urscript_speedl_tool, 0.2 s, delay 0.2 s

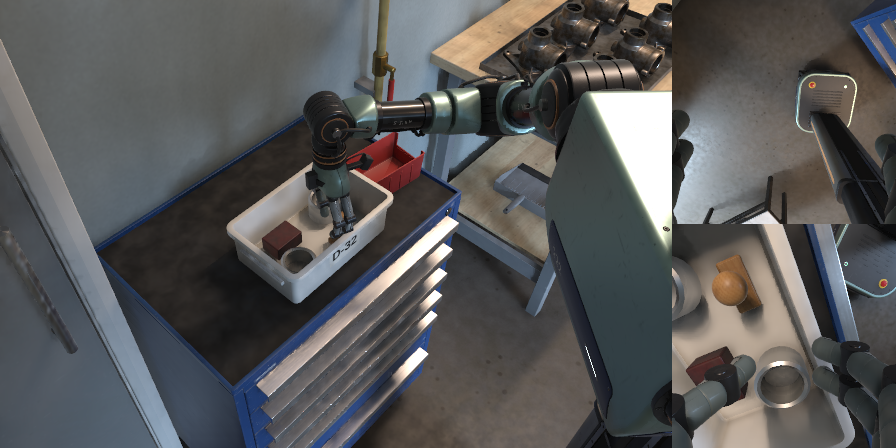R -2 877 794, 3 100 -5, 48 -6 -88, 40, tips 0 -29 145, 12 28 146, -12 28 146. L 95 599 62, 0 100 0, -3 0 100, 126, tips 0 75 145, 12 -74 147, -12 -74 147. Camera 1009, 1 75 67, 100 -1 0

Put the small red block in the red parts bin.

speedl(in_tool([-0.044, -0.037, -0.005, -0.08, -0.04, 0.66]), a=5) # right
rq_move(143) # right
set_thumb([0.000, -0.015, 0.000]) # right
set_index([0.000, 0.014, 0.000]) # right
set_middle([0.000, 0.016, 0.000]) # right
speedl(in_tool([0.000, 0.000, 0.000, 0.00, 0.00, 0.00]), a=5) # left
rq_move(0) # left
set_thumb([0.000, 0.000, 0.000]) # left
set_index([0.000, 0.000, 0.000]) # left
set_middle([0.000, 0.000, 0.000]) # left
